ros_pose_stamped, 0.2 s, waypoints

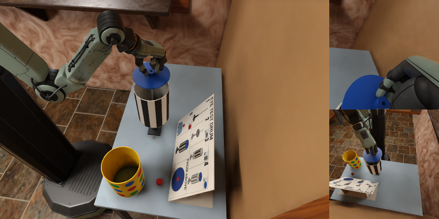R 540 218 1172, 0 0 -100, 64 77 0, 21, tips 19 35 148, 31 73 150, 7 76 150, -14 52 67. Camera 760 -339 1715, -17 57 -80, 96 27 -1
pose: {position: {x: 0.5396, y: 0.2184, z: 1.1723}, orientation: {x: -0.340, y: -0.940, z: 0.001, w: 0.002}}
gripper: {position: 0.0206}
thumb: {thumb_x: 0.0195, thumb_y: 0.0347, thumb_z: 0.1484}
index: {index_x: 0.0308, index_y: 0.0731, index_z: 0.1496}
middle: {middle_x: 0.0074, middle_y: 0.0757, middle_z: 0.1498}
ring: {ring_x: -0.0136, ring_y: 0.0521, ring_z: 0.0675}

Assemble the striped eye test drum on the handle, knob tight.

pose: {position: {x: 0.5435, y: 0.2086, z: 1.1683}, orientation: {x: -0.341, y: -0.940, z: 0.003, w: 0.000}}
gripper: {position: 0.0059}
thumb: {thumb_x: 0.0204, thumb_y: 0.0523, thumb_z: 0.1434}
index: {index_x: 0.0295, index_y: 0.0653, index_z: 0.1472}
middle: {middle_x: 0.0076, middle_y: 0.0665, middle_z: 0.1459}
ring: {ring_x: -0.0136, ring_y: 0.0522, ring_z: 0.0675}
